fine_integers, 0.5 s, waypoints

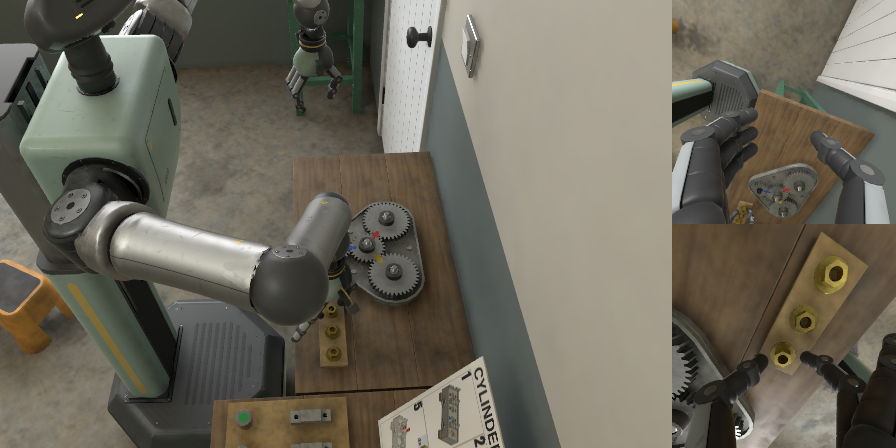R 427 -155 30, 0 0 -100, -83 -56 0, 36, tips 0 -27 145, 23 103 129, 0 26 147, -23 103 129. L 400 339 192, 0 0 -100, 95 31 0, 60, tips 0 40 145, 23 -38 147, 0 -38 147, -23 -38 147. Base. Camera 432 -778 1093, 1 62 -78, 100 -2 -1
42674,-15523,2989,27748,-14670,4,3614,0,-2745,14462,2303,10292,12880,0,2639,14664,-2303,10289,12897,40048,33863,19227,-18422,-25428,33,5975,0,3971,14480,2303,-3762,14655,0,-3774,14670,-2303,-3803,14666,0,0,0

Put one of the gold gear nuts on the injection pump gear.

42684,-15463,2701,27719,-14784,113,3248,0,-2495,14462,2303,10262,12821,0,2289,14664,-2303,10286,12911,40039,33888,19225,-18418,-25424,27,5884,0,3960,14499,2303,-3750,14620,0,-3745,14669,-2303,-3826,14676,-2,-3,-2
